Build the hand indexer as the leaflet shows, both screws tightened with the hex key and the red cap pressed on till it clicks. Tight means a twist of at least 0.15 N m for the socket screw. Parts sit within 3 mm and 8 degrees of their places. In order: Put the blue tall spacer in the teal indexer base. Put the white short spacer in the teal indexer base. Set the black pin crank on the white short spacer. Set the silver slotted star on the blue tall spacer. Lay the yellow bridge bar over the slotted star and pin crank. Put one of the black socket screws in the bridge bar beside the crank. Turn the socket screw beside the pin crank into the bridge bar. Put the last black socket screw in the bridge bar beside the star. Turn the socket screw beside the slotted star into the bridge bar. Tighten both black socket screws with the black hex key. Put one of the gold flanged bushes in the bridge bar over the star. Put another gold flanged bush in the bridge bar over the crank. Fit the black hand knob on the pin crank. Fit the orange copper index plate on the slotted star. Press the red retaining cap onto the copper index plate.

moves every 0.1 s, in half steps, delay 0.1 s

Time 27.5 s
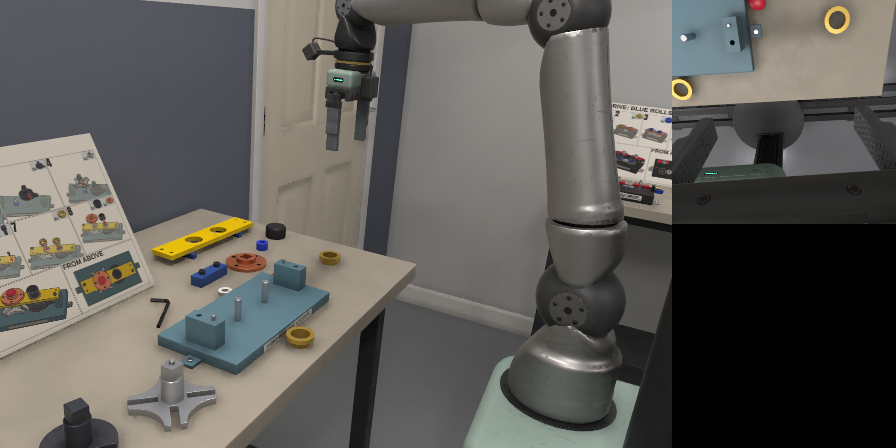C519 R509555512500600500543501590110e574495449

hold
R496500493
R488500484
R479498473
R471496464
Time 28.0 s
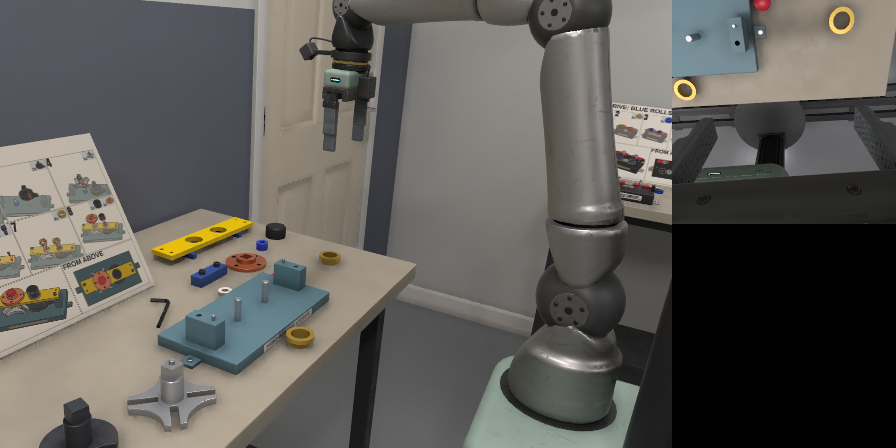C519 R507555510500600500543500590110e574495449

R464494452
R456494443
R452494436
R450494432
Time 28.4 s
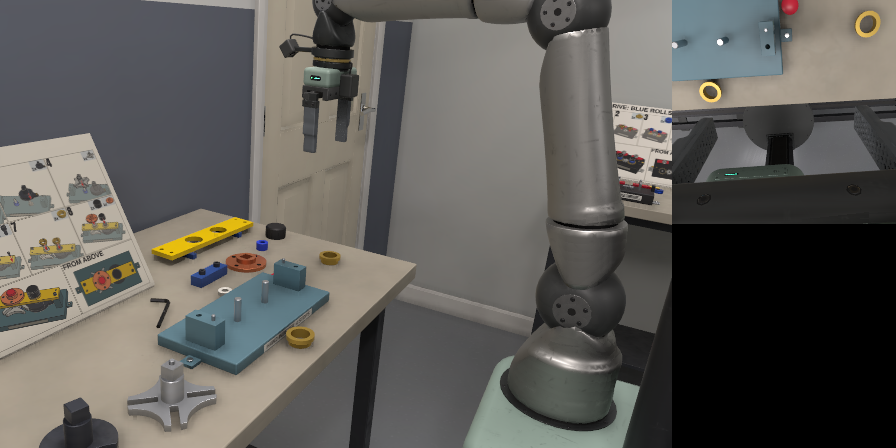C519 R498554498500600500543500590110e573495447

R450494432
R449492435
R450492437
R450494437
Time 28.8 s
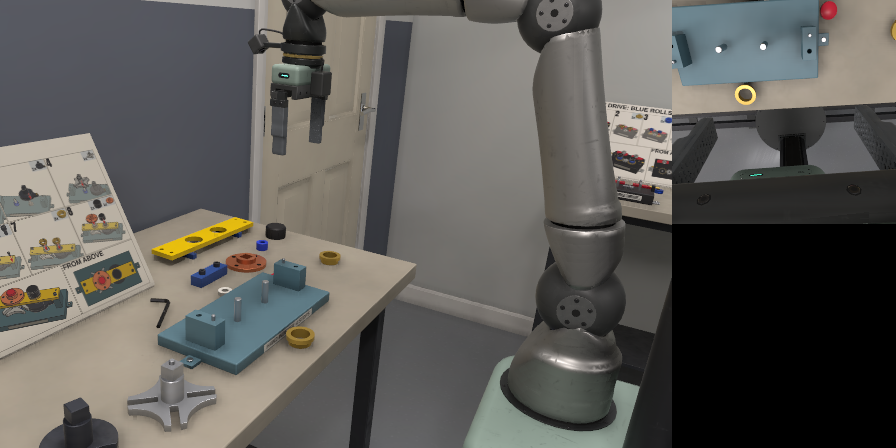C519 R487552483500600500543500590110e570495445

R453496442
R460496449
R470496462
R479496473
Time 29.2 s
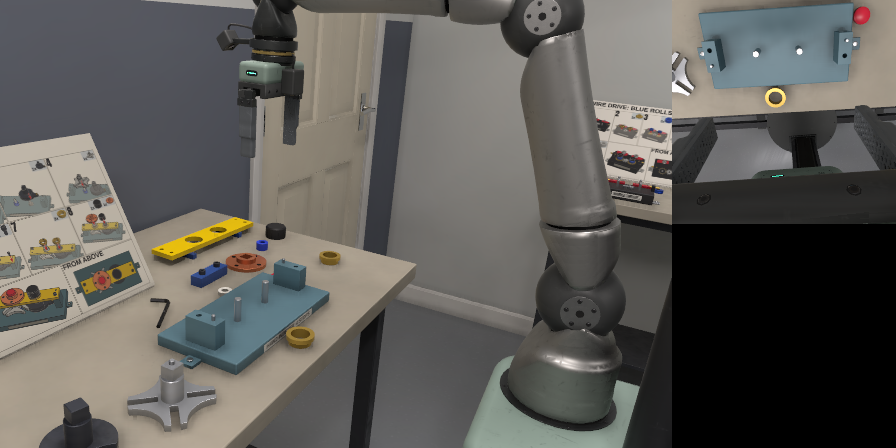C519 R478551472500600500543500590110e564496445

R487498482
hold
hold
hold
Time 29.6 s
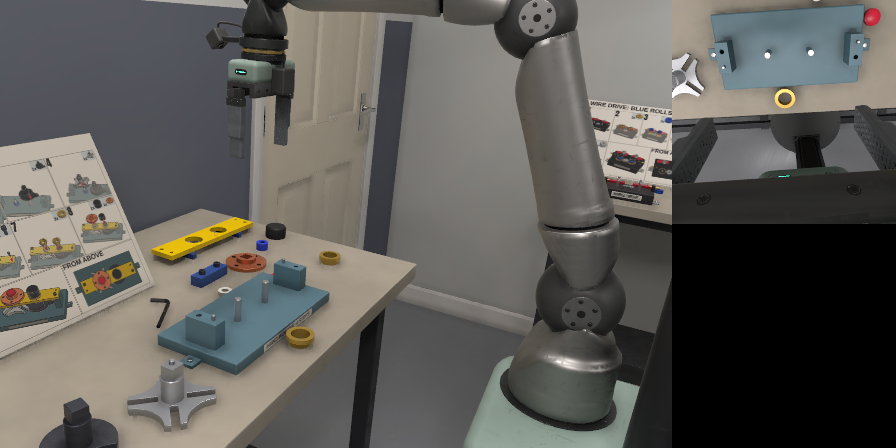C519 R475551468500600500543500590110e562497444

R497500499
R490498492502500503500
R482496483504500507500
R473494474503498510500
R462494469506498513500
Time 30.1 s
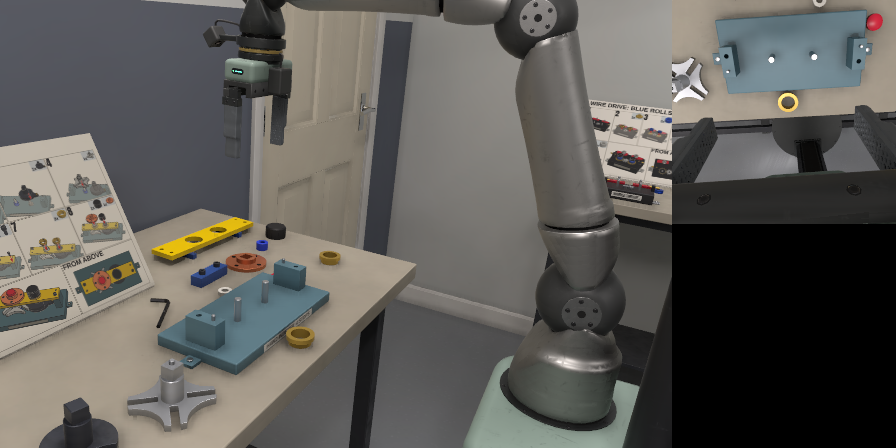C519 R473550466497600501543500590110e562497444

R452494459508500516500
R445492447510500520500
R439494446511498522500
R440492447509498523500
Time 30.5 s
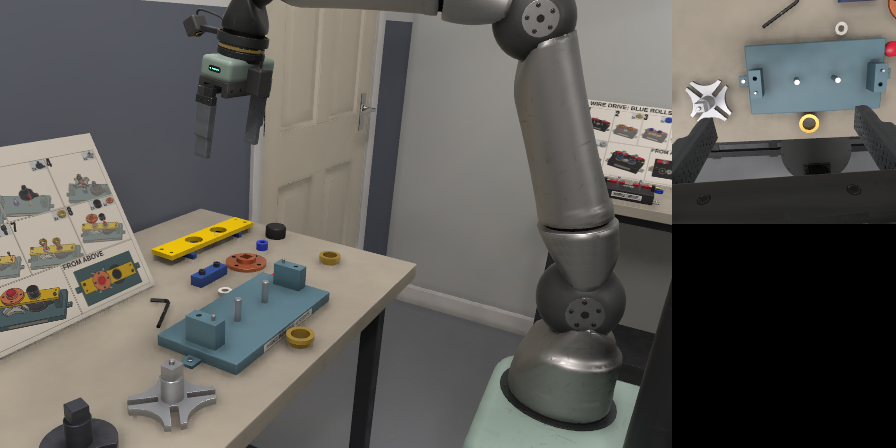C519 R462549457485599507543500590110e560497441

R442490446508498521500
R444488445508498521500
R444488445511498522500
R445488447511498522500
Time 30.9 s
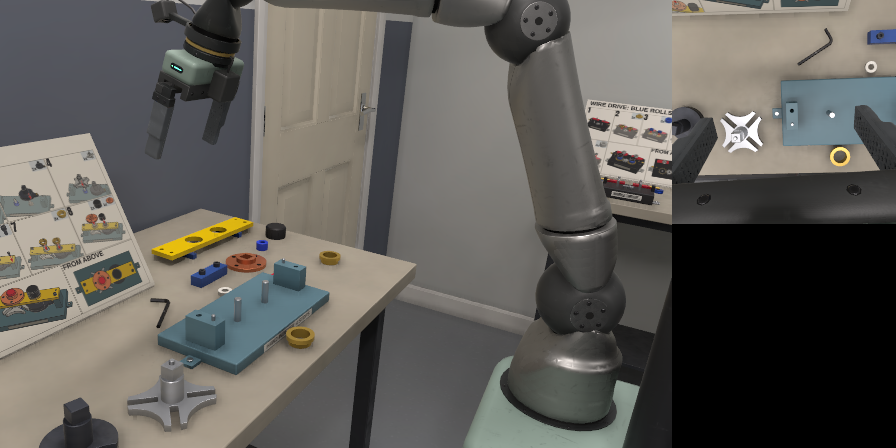C519 R449547445470594513541501591110e557498438

R450490453507498519500
R458490462505498516500
R469492472505498511500
R480494482505500509500
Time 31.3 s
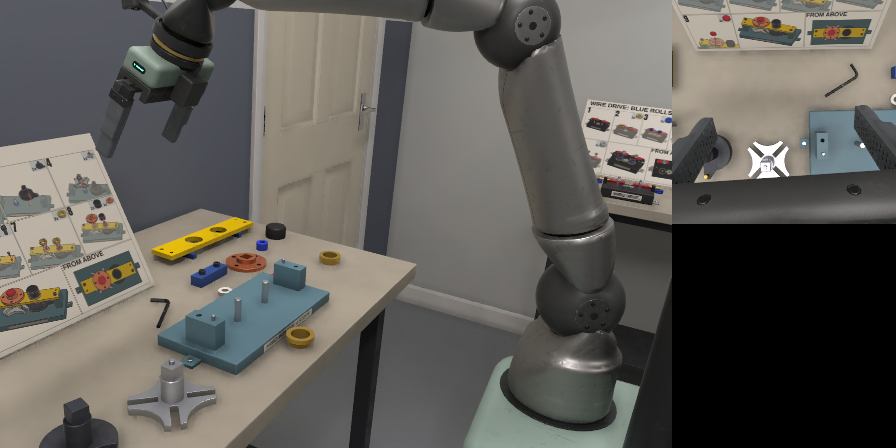C519 R438544435457588518540501592110e553500434

R490496492
hold
hold
hold
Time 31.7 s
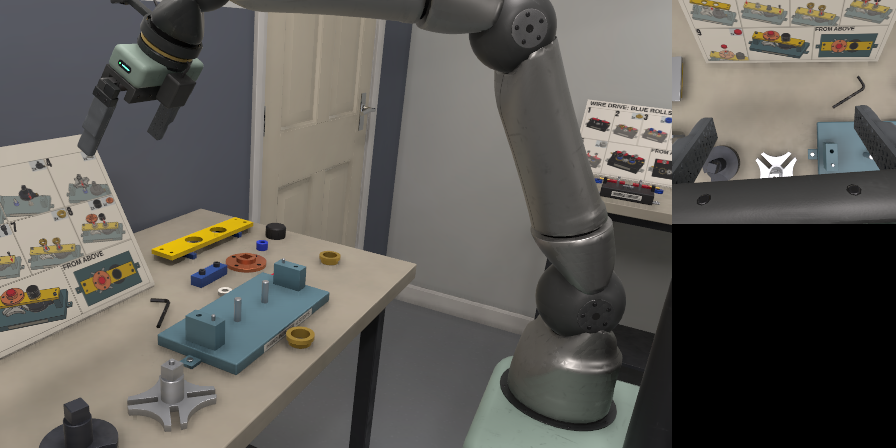C519 R435543432453586520540500592110e552501433

R503504510499500498500
R507510524498500497495
R511516538497500495500
R516520549496500493496
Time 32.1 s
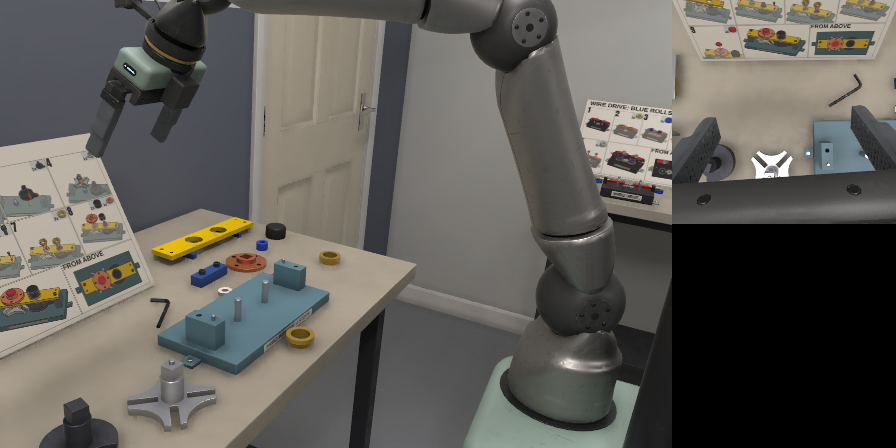C519 R436545435454587520540500592105e552500434

R520526560495500491500
R524530570495502489496
R523532573495502489500
R521532574495500489495
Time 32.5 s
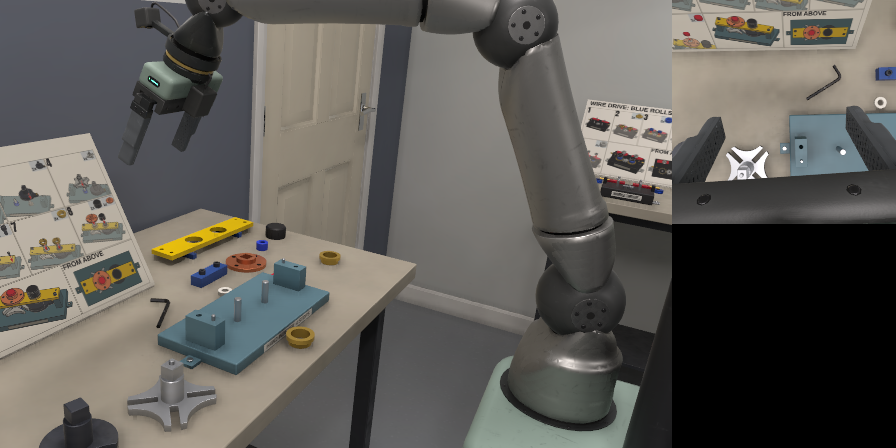C519 R440550448460590517540501591097e554500438

R522532575494500487500
R522532575494502487495
R521530576495502489500
R522530575494500490496
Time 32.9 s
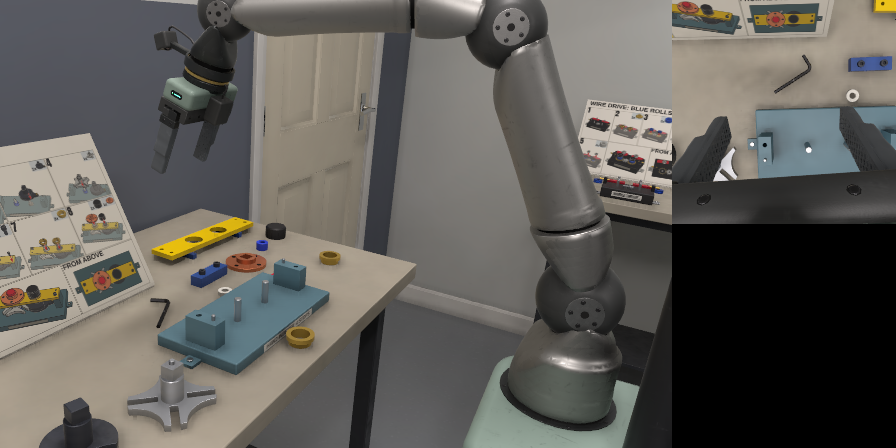C519 R446558467470594513541500591087e553500443

R522532575494500490500
R522532575495502489495
R522532575495502489500
R521532576495500489496
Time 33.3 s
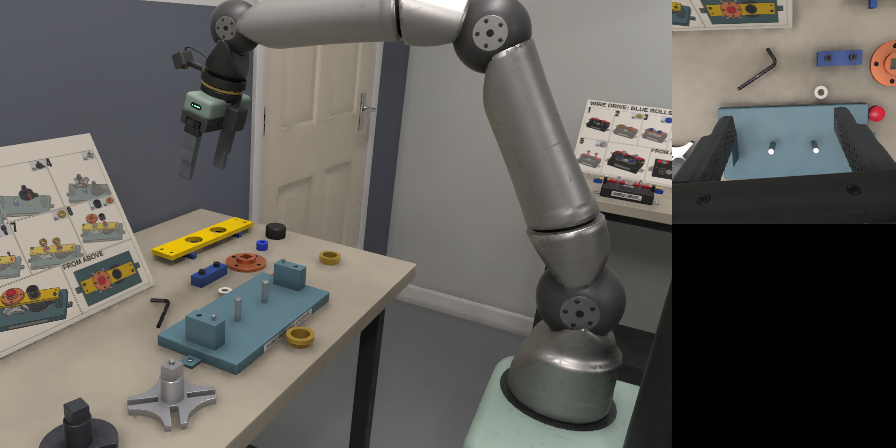C519 R450564481477597510542501591078e550503450

R521532576495500489500
R521534574495502489495
R521534574495502489500
R521534574495500489496
